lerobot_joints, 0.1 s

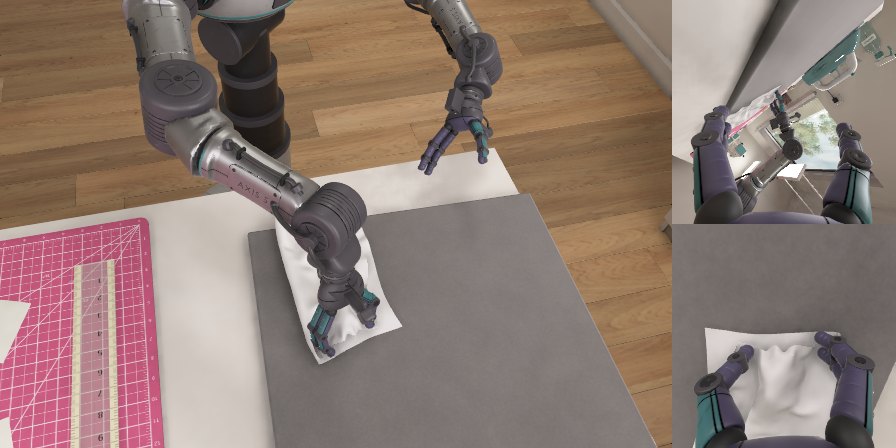R joints 91 50 81 49 -95 -67 117, 464 -413 874, 30 -18 -94, -44 -90 4, 51, tips 0 -31 96, 8 30 97, -8 33 97. L joints 73 1 103 47 132 34 -23, 466 -132 921, 23 -93 -29, 74 -3 67, 83, tips 0 50 95, 8 -49 96, -8 -49 96. Torso joints 272. Camera 583 -679 1510, -28 51 -82, 85 52 3
{"right_j1.pos": 91.3, "right_j2.pos": 50.0, "right_j3.pos": 81.1, "right_j4.pos": 49.2, "right_j5.pos": -95.2, "right_j6.pos": -67.2, "right_j7.pos": 117.1, "right_grip.pos": 62, "right_thumb_x.pos": 0.0, "right_thumb_y.pos": -31.0, "right_thumb_z.pos": 95.7, "right_index_x.pos": 7.6, "right_index_y.pos": 30.0, "right_index_z.pos": 96.7, "right_middle_x.pos": -7.6, "right_middle_y.pos": 33.1, "right_middle_z.pos": 96.6, "left_j1.pos": 73.1, "left_j2.pos": 1.0, "left_j3.pos": 103.4, "left_j4.pos": 46.9, "left_j5.pos": 131.5, "left_j6.pos": 34.3, "left_j7.pos": -23.0, "left_grip.pos": 100, "left_thumb_x.pos": 0.0, "left_thumb_y.pos": 50.1, "left_thumb_z.pos": 95.4, "left_index_x.pos": 7.6, "left_index_y.pos": -49.4, "left_index_z.pos": 96.5, "left_middle_x.pos": -7.6, "left_middle_y.pos": -49.4, "left_middle_z.pos": 96.5, "t1.pos": 272.1}

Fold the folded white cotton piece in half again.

{"right_j1.pos": 91.3, "right_j2.pos": 47.6, "right_j3.pos": 80.5, "right_j4.pos": 46.1, "right_j5.pos": -95.2, "right_j6.pos": -67.9, "right_j7.pos": 120.8, "right_grip.pos": 72, "right_thumb_x.pos": 0.0, "right_thumb_y.pos": -33.5, "right_thumb_z.pos": 95.6, "right_index_x.pos": 7.6, "right_index_y.pos": 32.7, "right_index_z.pos": 96.6, "right_middle_x.pos": -7.6, "right_middle_y.pos": 42.7, "right_middle_z.pos": 95.7, "left_j1.pos": 73.1, "left_j2.pos": 1.0, "left_j3.pos": 103.3, "left_j4.pos": 46.9, "left_j5.pos": 131.5, "left_j6.pos": 34.3, "left_j7.pos": -23.0, "left_grip.pos": 100, "left_thumb_x.pos": 0.0, "left_thumb_y.pos": 50.1, "left_thumb_z.pos": 95.4, "left_index_x.pos": 7.6, "left_index_y.pos": -49.3, "left_index_z.pos": 96.5, "left_middle_x.pos": -7.6, "left_middle_y.pos": -49.3, "left_middle_z.pos": 96.5, "t1.pos": 272.0}
